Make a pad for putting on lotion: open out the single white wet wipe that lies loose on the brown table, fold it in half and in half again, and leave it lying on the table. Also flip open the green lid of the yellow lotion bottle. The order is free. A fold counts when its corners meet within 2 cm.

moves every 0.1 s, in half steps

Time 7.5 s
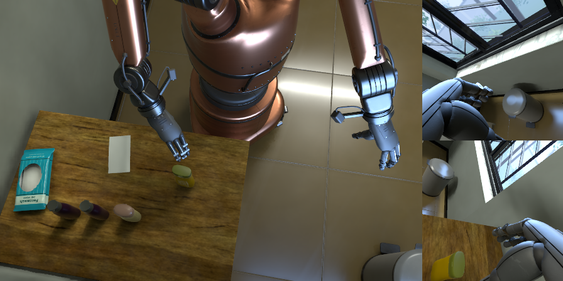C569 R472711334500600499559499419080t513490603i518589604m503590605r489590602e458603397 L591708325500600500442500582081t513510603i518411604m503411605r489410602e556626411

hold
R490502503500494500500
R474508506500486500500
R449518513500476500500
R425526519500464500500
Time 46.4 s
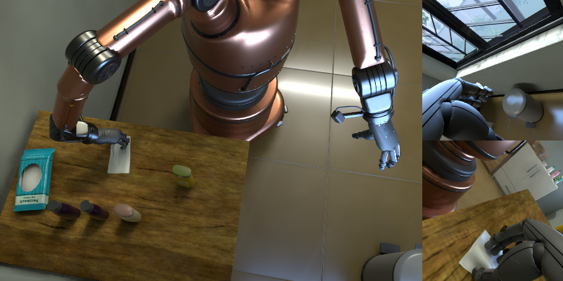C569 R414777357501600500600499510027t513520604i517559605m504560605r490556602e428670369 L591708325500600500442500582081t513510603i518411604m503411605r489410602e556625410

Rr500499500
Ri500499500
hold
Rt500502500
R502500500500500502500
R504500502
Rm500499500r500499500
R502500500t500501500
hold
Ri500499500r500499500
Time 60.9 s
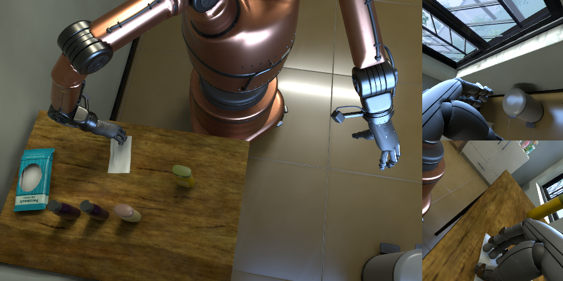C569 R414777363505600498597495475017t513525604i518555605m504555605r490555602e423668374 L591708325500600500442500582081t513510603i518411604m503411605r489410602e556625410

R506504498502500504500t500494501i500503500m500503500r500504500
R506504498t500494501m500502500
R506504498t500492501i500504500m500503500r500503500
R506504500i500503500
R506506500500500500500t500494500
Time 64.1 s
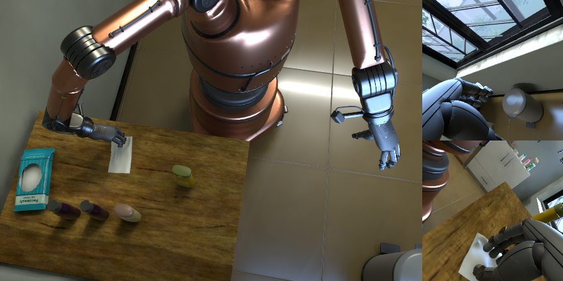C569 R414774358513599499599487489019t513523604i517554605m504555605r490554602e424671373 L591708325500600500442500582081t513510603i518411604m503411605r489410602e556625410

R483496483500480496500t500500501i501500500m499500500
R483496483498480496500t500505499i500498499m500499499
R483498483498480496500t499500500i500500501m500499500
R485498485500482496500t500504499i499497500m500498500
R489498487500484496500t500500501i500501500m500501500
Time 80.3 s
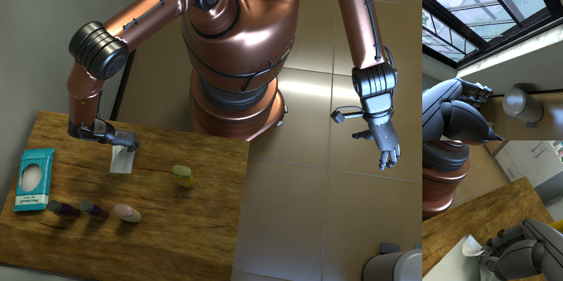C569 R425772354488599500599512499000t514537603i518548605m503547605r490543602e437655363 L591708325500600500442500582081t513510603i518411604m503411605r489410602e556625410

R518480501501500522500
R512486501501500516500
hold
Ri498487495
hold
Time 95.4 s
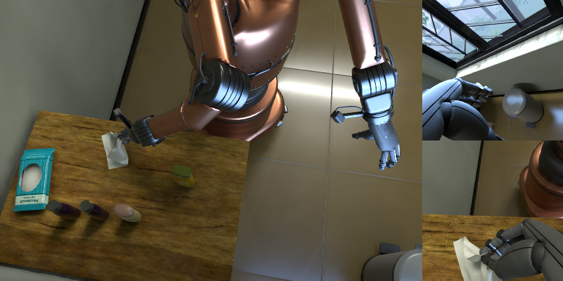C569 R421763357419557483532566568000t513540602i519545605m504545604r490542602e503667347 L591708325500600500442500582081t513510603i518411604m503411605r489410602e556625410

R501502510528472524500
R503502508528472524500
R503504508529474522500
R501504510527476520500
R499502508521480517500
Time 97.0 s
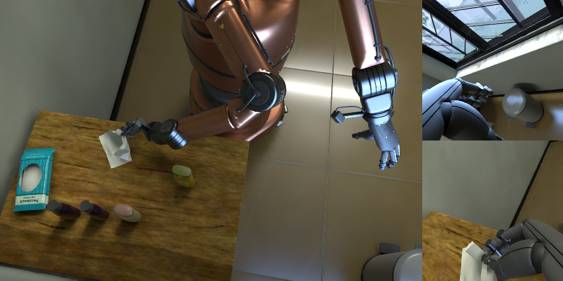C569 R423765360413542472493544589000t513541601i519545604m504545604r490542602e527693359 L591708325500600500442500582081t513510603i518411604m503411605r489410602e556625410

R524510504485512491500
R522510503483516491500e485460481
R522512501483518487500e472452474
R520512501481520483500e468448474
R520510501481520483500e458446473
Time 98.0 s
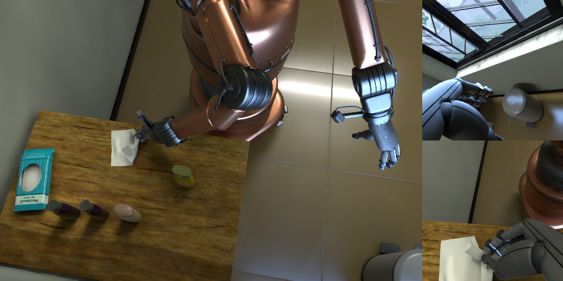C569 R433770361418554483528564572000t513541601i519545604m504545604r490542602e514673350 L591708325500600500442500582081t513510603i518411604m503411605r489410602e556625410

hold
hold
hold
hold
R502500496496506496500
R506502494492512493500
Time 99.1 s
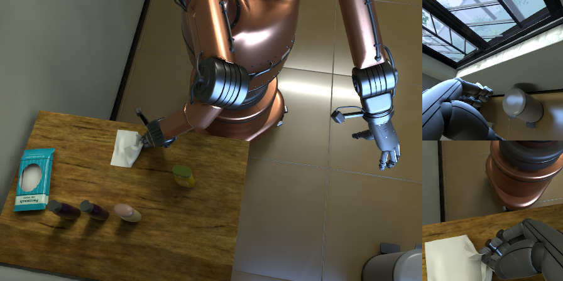C569 R437773357424565494555569547000t513541601i519545604m504545604r490542602e500662347 L591708325500600500442500582081t513510603i518411604m503411605r489410602e556625410

R511506489484528477500
R511506489484528477500
R511504489484528477500
R509504493487522481500
R506502494491514487500
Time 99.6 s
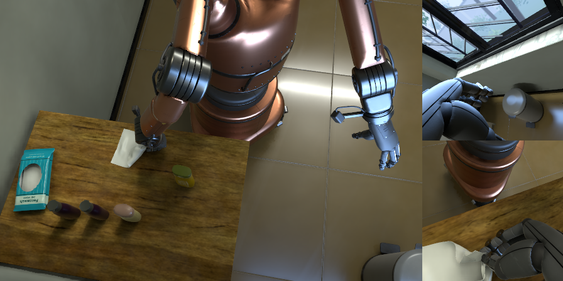C569 R440774355436577501575562524000t513541601i519545604m504545604r490542602e482654347 L591708325500600500442500582081t513510603i518411604m503411605r489410602e556625410

hold
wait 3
Rt502511495i498491496m500496498r500501500
Rt501501499i498497498m500501499r500505500
Rt500489502i499504500m500506500r500507500
Rt500485503i499507501m500507501r500507500
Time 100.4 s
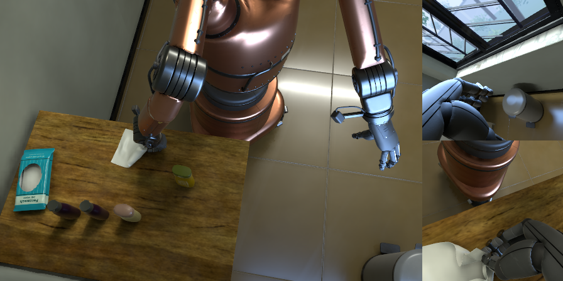C569 R441774355438579501577560521000t512540601i518547604m503547604r490545602e479653347 L591708325500600500442500582081t513510603i518411604m503411605r489410602e556625410

Rt501483504i500507501r500508500
Rt500490502
Rt500497500i500502500
hold
Rt500501500i500499500
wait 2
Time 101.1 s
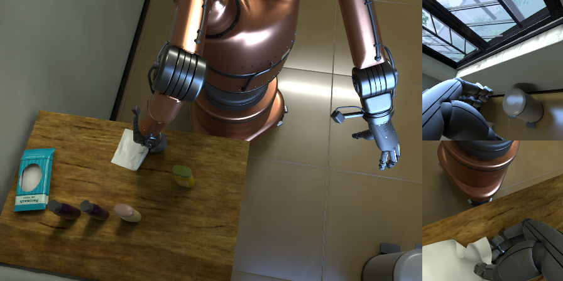C569 R441774355438579501577560521014t513526605i518553605m503552605r490553602e479653347 L591708325500600500442500582081t513510603i518411604m503411605r489410602e556625410

R506498498500504500500
R512494497498506500500
R520488493498508500500
R527484492496512500500
R527478492494518496500
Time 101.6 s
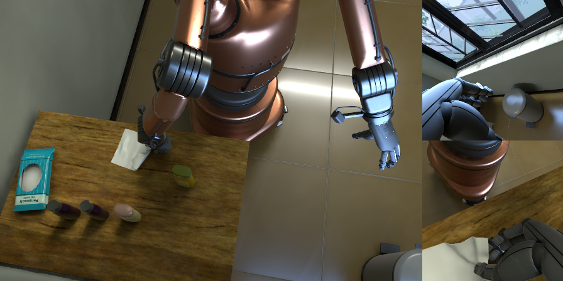C569 R445772353439579503578560514014t513526605i518552605m503552605r490553602e482651348 L591708325500600500442500582081t513510603i518411604m503411605r489410602e556625410

R520474493493524491500
R506466494489534485500
R496460496485542479500
R486460493484544473500
R476464494482542469500
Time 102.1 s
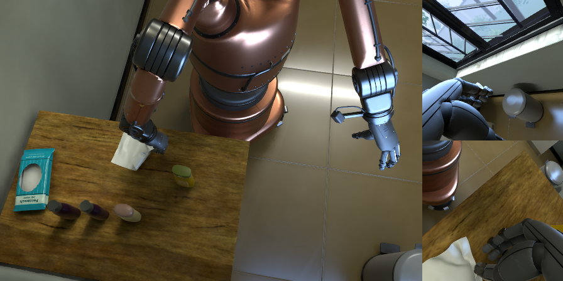C569 R446762351458590512587544477014t513526605i518552605m503552605r490553602e473641352 L591708325500600500442500582081t513510603i518411604m503411605r489410602e556625410

R458470493482538465500
R447478490480536463500
R443482490480534463500
R444484492480532463500
R456488495486524471500
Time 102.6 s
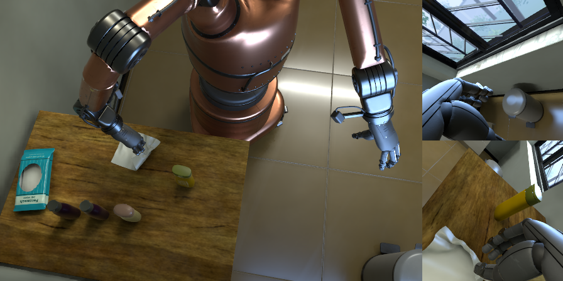C569 R433757349493600503583507445014t513526605i518552605m503552605r490553602e451643359 L591708325500600500442500582081t513510603i518411604m503411605r489410602e556625410

R472492498489516481500
R488494499495508490500
R496498500
hold
hold
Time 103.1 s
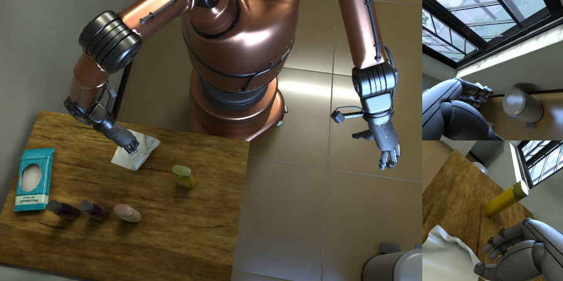C569 R431756348500600500580500440014t513526605i518552605m503552605r490553602e446645361 L591708325500600500442500582081t513510603i518411604m503411605r489410602e556625410

R492504503493502491500t500495500i500506500m500506500r500506500
R483508507485504483500t500492500i500508500m500508500r500508500
R471516510474506470500
R463524512467508460500m500504500
R463530512467508458500
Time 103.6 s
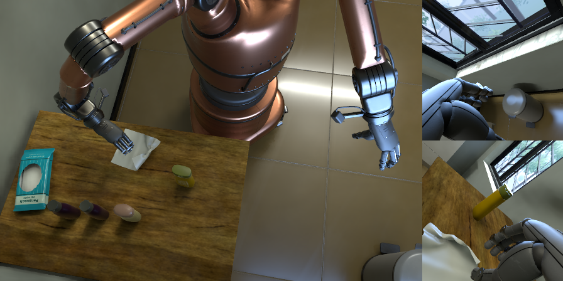C569 R426760349521596483575473439029t513518605i518560605m503560605r490561602e433658366 L591708325500600500442500582081t513510603i518411604m503411605r489410602e556625410

R469530510470508464500
R484534505480506477500
R496540500489504487500
R504540496
R506538496
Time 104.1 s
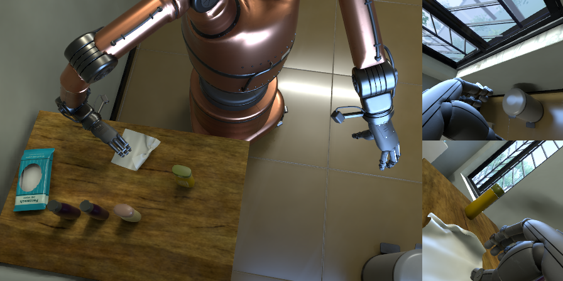C569 R423770349538586467564449443030t513518605i518560605m503561605r490561602e423678374 L591708325500600500442500582081t513510603i518411604m503411605r489410602e556625410

R506530494
R504522496
R504514498
R502510500
hold
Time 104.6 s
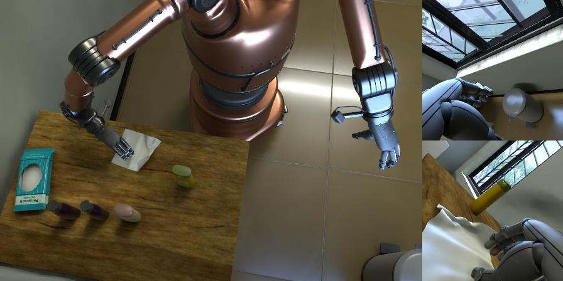C569 R423775349538586467565450443028t513520604i518560605m503561605r490561602e424683374 L591708325500600500442500582081t513510603i518411604m503411605r489410602e556625410

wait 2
Rt500497500
hold
Rt500496500
R502498500t500497501
R502490500
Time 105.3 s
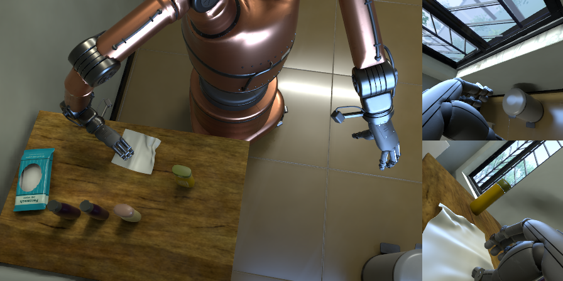C569 R424775349538586467565450443029t513519604i518560605m503561605r490561602e424683374 L591708325500600500442500582081t513510603i518411604m503411605r489410602e556625410

R504482504502496504500t500497501
R507476513507488513500t500501500
R512478523513480521500
R518488533516472529500
R521494540520468533500
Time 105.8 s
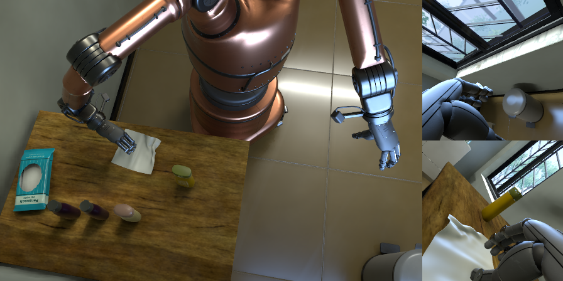C569 R426771354528594479579465449030t513518605i518560605m503561605r490561602e428672369 L591708325500600500442500582081t513510603i518411604m503411605r489410602e556625410

R523494542522466536500
R522500538520468533500
R518508529516474527500
R515516519511484517500
R512522507505492508500
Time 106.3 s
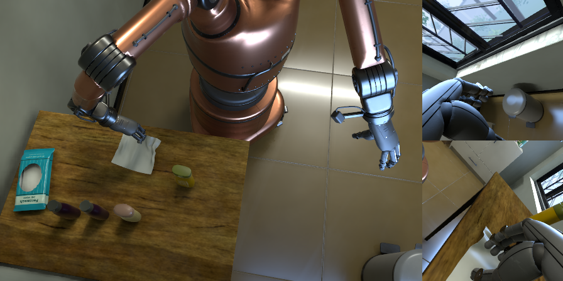C569 R431772363505600498594495467030t513518605i518560605m503561605r490561602e439663360 L591708325500600500442500582081t513510603i518411604m503411605r489410602e556625410

R508524501
R506520498
R504514500
R502510500
R502506498t500498500i500502500m500502500r500502500
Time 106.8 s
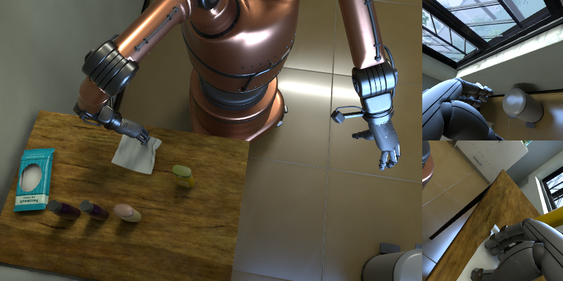C569 R432777363503600499595496469030t513518605i518560605m503561605r490561602e440666359 L591708325500600500442500582081t513510603i518411604m503411605r489410602e556625410

R504504498
R506504498502500500500t500495500i500504500m500504500r500504500
R508504499t500495500
R508502499500500500500t500492500i500505500m500505500r500505500
R506502496
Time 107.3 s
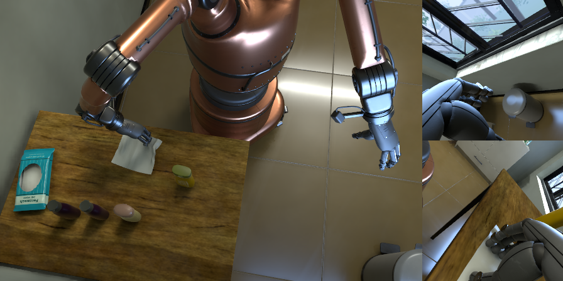C569 R433777363502600500595498468039t512513604i518565605m503565605r490565602e441666359 L591708325500600500442500582081t513510603i518411604m503411605r489410602e556625410

R506502498t501492500i500505500m500505500r500505500
R506502498t500492500
R506502498500500500500t500491499i500505500m500505500r500505500
R506502498t500492499
R506502498t500491499i500505500m500505500r500505500
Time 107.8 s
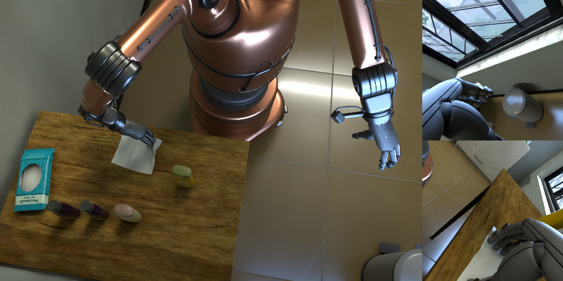C569 R435777362502600500595498469053t513505604i518571605m503570605r490571602e442665358 L591708325500600500442500582081t513510603i518411604m503411605r489410602e556625410

R506502498m500506500
R506502498500500500500t500492500i500505500m500509500r500505500
R506500498m500510500
R506500496t500494500i500505500m500512500r500505500
R506500496t500497500m500510500
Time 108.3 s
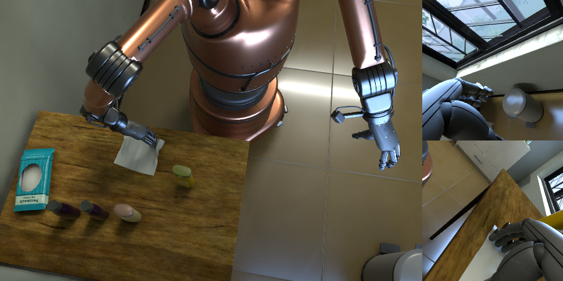C569 R436777362502600499595498469072t513494604i518577606m503580605r490578602e443665358 L591708325500600500442500582081t513510603i518411604m503411605r489410602e556625410

R506500498i500505500m500510500r500505500
R506500498
R504500498t501501501
Rt500503501m500502500r500497500
Rt500508502i499497501m500498501
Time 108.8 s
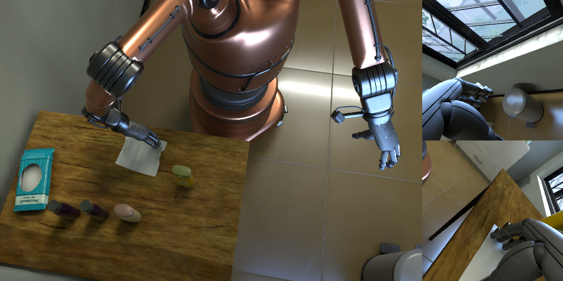C569 R437777361502600500595498469080t513492604i518582606m503589605r489582602e443665357 L591708325500600500442500582081t513510603i518411604m503411605r489410602e556625410

Rt500512502i499494501m500495501
hold
hold
R502502500
hold
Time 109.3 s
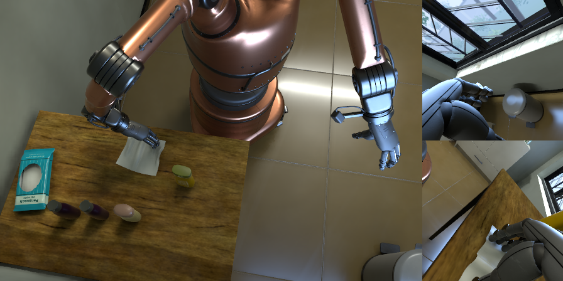C569 R437777361501600500595498468067t512501606i517577606m503585606r490579602e443664357 L591708325500600500442500582081t513510603i518411604m503411605r489410602e556625410

hold
R496504502500496500500t500504501m500499500
R492504503500492500500
R483504507500488500500t500503500
R475504508500486498500
R469506510500482498500
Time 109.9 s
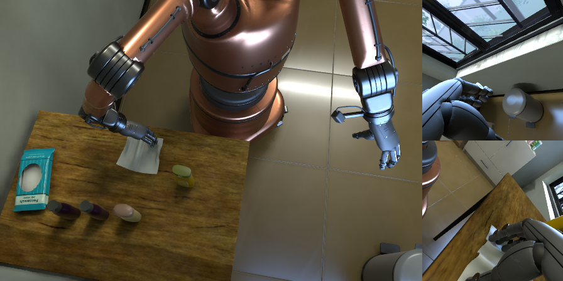C569 R435777362501600500597499475061t513506606i517577606m503584606r490579602e443665357 L591708325500600500442500582081t513510603i518411604m503411605r489410602e556625410

R469506510500480498500t500499500i500499500r500499500
R471506510500480498500t500498500m500499500r500498500
R473504508500482498500t500496499i500501499
R478506506500486500500t500494499m500500499
R484506505500490500500t500494499
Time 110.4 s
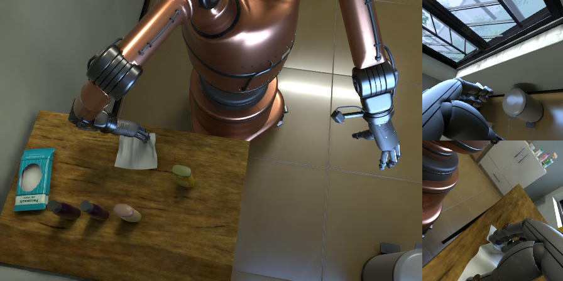C569 R428777364501600500600499491060t513507606i517576606m503583606r490578602e442668358 L591708325500600500442500582081t513510603i518411604m503411605r489410602e556625410

R492504503m500499499r500498500
R496502502m500499500
R498496502r500498500
R498486500
R498470496t500499499
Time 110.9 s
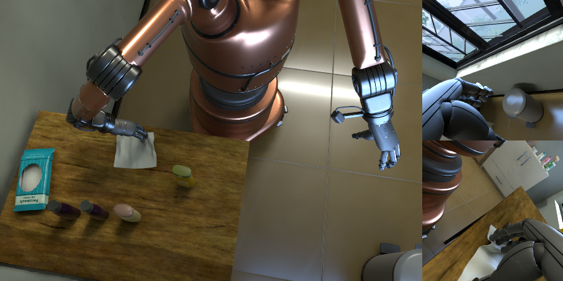C569 R426776364501600500600499494065t513502605i517577606m503582605r490576602e441668358 L591708325500600500442500582081t513510603i518411604m503411605r489410602e556625410

R495456492t500503499i500495500m500494500r500494500
R486452477500498500500t500509500i500489500m500488500r500488500
R478452462500496500500t500511500i500489500m500488500r500488500
R473452452500496500500t500512500i501489500m500488500r500490500
R469454452500496502500t500510500i501495500m500488500
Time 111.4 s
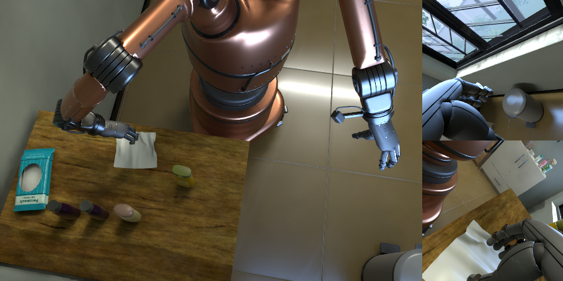C569 R422764356501600500600499497044t513512605i517566606m503570605r490563602e443660358 L591708325500600500442500582081t513510603i518411604m503411605r489410602e556625410

R477464460t500503500i500495500m500493500
R486476473500498502500t500503500i500496500m500495500
R493488487m500499500
R496496496t500507499i500495499m500498500
Rt500502500i500498500m500499500
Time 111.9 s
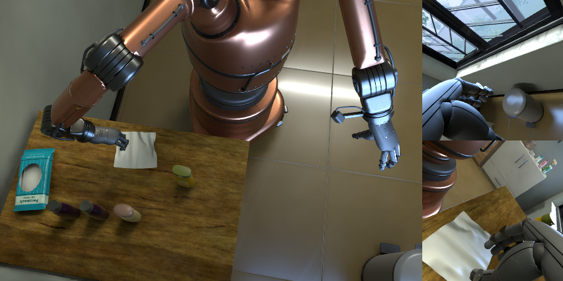C569 R418758350500600500600500498030t513518605i518560605m503562605r490561602e444658358 L591708325500600500442500582081t513510603i518411604m503411605r489410602e556625410

R500500502i500501500m500498500
Ri500502500m500499500
hold
R500504502
R498514504
R496526506500498498500
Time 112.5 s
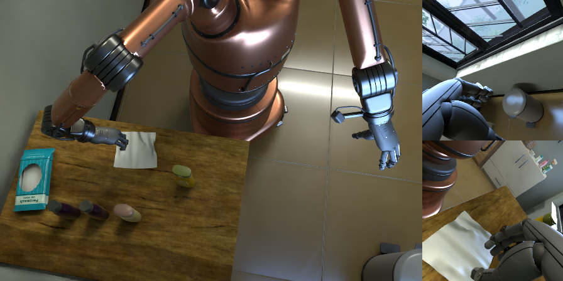C569 R418759351500600500600500498029t513519605i518560605m503560605r490561602e443660358 L591708325500600500442500582081t513510603i518411604m503411605r489410602e556625410

R495540508
R495550510500496498500
R495552510498496496500
R495546510
R495538508500498500500
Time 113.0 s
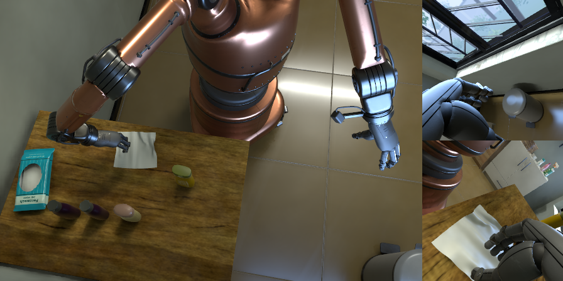C569 R417771353503600500600497501029t513519605i518560605m503560605r490561602e440671359 L591708325500600500442500582081t513510603i518411604m503411605r489410602e556625410

R498528504500498500500
R500518502
R500512500
R500508500
R500506500
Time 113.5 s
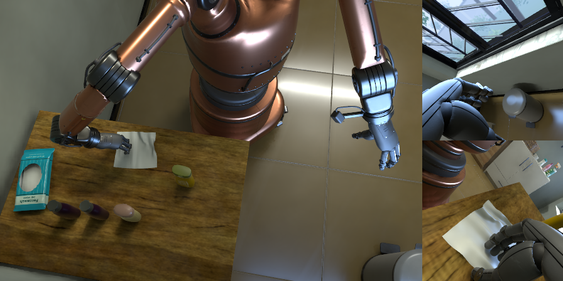C569 R417777353503600500600497502029t513519605i518560605m503560605r490561602e439676360 L591708325500600500442500582081t513510603i518411604m503411605r489410602e556625410

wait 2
R500504502
R500506502
hold
R500508500t500499500
Rt500498500
Rt499498500
hold
R500504502
R500502502t499497500
Rt499497501
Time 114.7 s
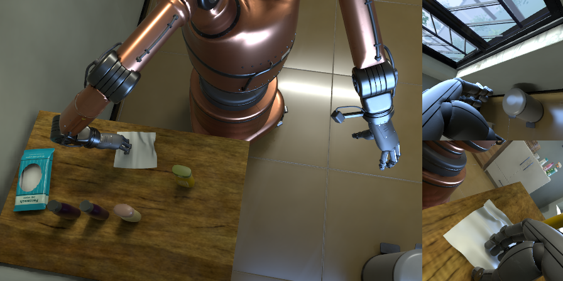C569 R416777353502600500600498502028t513519604i518560605m503560605r490561602e439676360 L591708325500600500442500582081t513510603i518411604m503411605r489410602e556625410

hold
hold
R500502500t500503500i500496500m500495500r500495500
Rt500504500
Rt500505500i500496500m500495500r500495500
Rt500505500i500496500m500495500r500495500
